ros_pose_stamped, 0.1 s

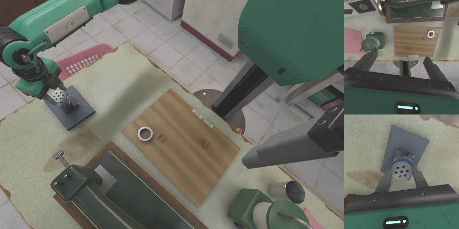R 779 -336 113, 1 -1 -100, -80 -59 0, 49. L 609 187 508, 0 0 -100, 0 -100 0, 110. Camera 692 87 637, -33 -24 -91, -78 61 12
right_pose: {position: {x: 0.7786, y: -0.3355, z: 0.1132}, orientation: {x: 0.893, y: -0.450, z: 0.007, w: 0.002}}
right_gripper: {position: 0.0487}
left_pose: {position: {x: 0.6087, y: 0.1865, z: 0.5083}, orientation: {x: -1.000, y: 0.000, z: 0.001, w: 0.000}}
left_gripper: {position: 0.1100}

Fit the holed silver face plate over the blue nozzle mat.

right_pose: {position: {x: 0.7786, y: -0.3396, z: 0.1142}, orientation: {x: 0.893, y: -0.450, z: 0.008, w: 0.002}}
right_gripper: {position: 0.0431}
left_pose: {position: {x: 0.6085, y: 0.1867, z: 0.5083}, orientation: {x: -1.000, y: 0.000, z: 0.000, w: 0.000}}
